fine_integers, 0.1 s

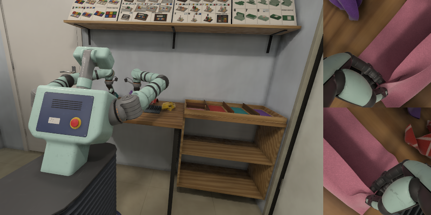R 600 -106 866, -59 3 -81, 81 -3 -59, 0, tips 14 34 103, 18 46 104, 4 47 105. L 609 94 867, -58 2 -81, -81 2 58, 0, tips 13 -35 102, 18 -47 104, 3 -46 104. Base. Camera -534 -474 1158, 95 13 -27, 15 -99 6
60031,-10631,86643,-18888,-18219,5817,0,1373,3426,10302,1822,4636,10434,378,4711,10464,60918,9449,86738,18419,-18972,-6080,0,1310,-3540,10220,1806,-4687,10388,341,-4638,10353,0,0,0

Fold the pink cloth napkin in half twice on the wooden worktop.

61898,-10763,85616,-18431,-17770,6462,0,1436,4628,9800,1740,3855,10125,390,4325,10280,62731,9316,85681,17935,-18463,-6804,0,1453,-4489,9831,1699,-4032,10161,354,-4442,10262,2,0,0
